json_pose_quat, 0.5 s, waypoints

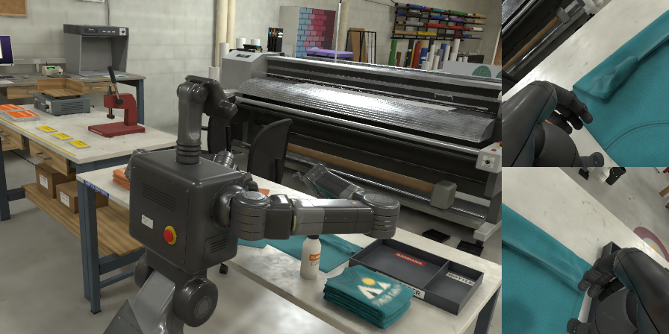R 521 -139 129, -1 -3 -100, 100 -6 -1, 36, tips 15 22 124, 21 72 125, 4 72 125, -12 73 122, -27 74 109. L 447 170 116, 8 0 -100, -100 1 -8, 37, tips 15 -21 124, 21 -73 125, 4 -73 125, -13 -74 122, -28 -75 109. Base. Camera -703 -870 778, 70 64 -31, 68 -73 6
{"right": {"position": [0.521, -0.139, 0.129], "rotation": [0.007, 0.728, 0.685, -0.011], "gripper": 0.036, "thumb": [0.015, 0.022, 0.124], "index": [0.021, 0.072, 0.125], "middle": [0.004, 0.072, 0.125], "ring": [-0.012, 0.073, 0.122], "little": [-0.027, 0.074, 0.109]}, "left": {"position": [0.447, 0.170, 0.116], "rotation": [0.029, -0.703, 0.710, -0.031], "gripper": 0.037, "thumb": [0.015, -0.021, 0.124], "index": [0.021, -0.073, 0.125], "middle": [0.004, -0.073, 0.125], "ring": [-0.013, -0.074, 0.122], "little": [-0.028, -0.075, 0.109]}, "base": [0.000, 0.000, 0.000]}

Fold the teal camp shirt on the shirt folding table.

{"right": {"position": [0.493, -0.101, 0.102], "rotation": [0.042, 0.779, 0.623, -0.053], "thumb": [0.015, 0.021, 0.124], "little": [-0.027, 0.075, 0.109]}, "left": {"position": [0.412, 0.152, 0.085], "rotation": [0.004, -0.707, 0.707, -0.005], "thumb": [0.015, -0.020, 0.124]}}
